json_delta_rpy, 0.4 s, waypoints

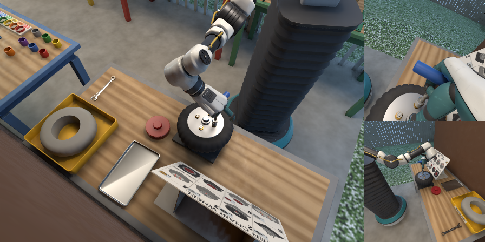R 499 -375 217, -23 19 -95, 49 87 6, 66, tips 15 -12 123, 19 32 78, 4 106 126, -9 37 58, -21 37 54. Base. Camera 961 -440 887, -51 -7 -86, -13 99 -1

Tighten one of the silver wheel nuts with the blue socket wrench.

{"arm": {"position": {"x": 0.4, "y": 1.6, "z": 0.6}, "rotation": {"roll": -0.6, "pitch": 0.2, "yaw": 0.5}, "grip": 0.68, "thumb": {"thumb_x": 0.0, "thumb_y": -0.4, "thumb_z": 0.8}, "index": {"index_x": -0.1, "index_y": -0.4, "index_z": -0.6}, "middle": {"middle_x": 0.0, "middle_y": -0.3, "middle_z": -0.1}, "ring": {"ring_x": -0.7, "ring_y": 1.9, "ring_z": -0.9}, "little": {"little_x": -0.1, "little_y": 2.1, "little_z": -2.5}}}
